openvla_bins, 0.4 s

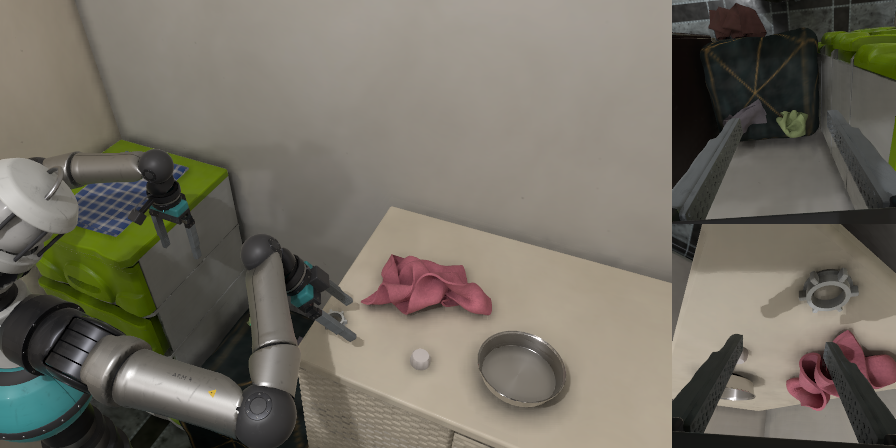R 22 177 1051, 65 55 53, -5 -65 75, 76. L -357 55 1275, 4 76 65, -89 -27 36, 80. Camera 878, -4 -75 -65

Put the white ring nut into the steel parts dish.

107 111 131 128 128 129 242 128 128 128 128 128 128 255
